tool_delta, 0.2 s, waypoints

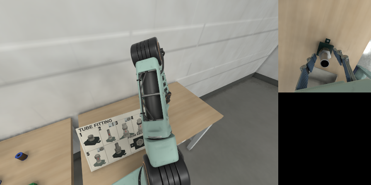R 156 712 481, 0 100 1, 86 0 -51, 70. Base. Camera 789, 0 66 75, 100 0 0

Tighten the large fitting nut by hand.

R500500498 B500500500
